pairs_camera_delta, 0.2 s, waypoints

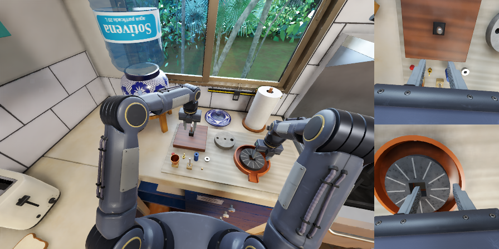R 402 179 714, 0 71 70, 98 13 -14, 60. L 16 20 729, 0 71 71, 98 13 -14, 40. Base. Camera 695, 0 -71 -71

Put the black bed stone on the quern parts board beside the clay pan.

R: position x=+0 y=+4 z=+3 rotation rx=+0.0 ry=+0.1 rz=+0.1 | L: position x=+0 y=+0 z=+0 rotation rx=-0.3 ry=-0.3 rz=-0.1 | base forward=+0 left=+0 turn_left=+0.0
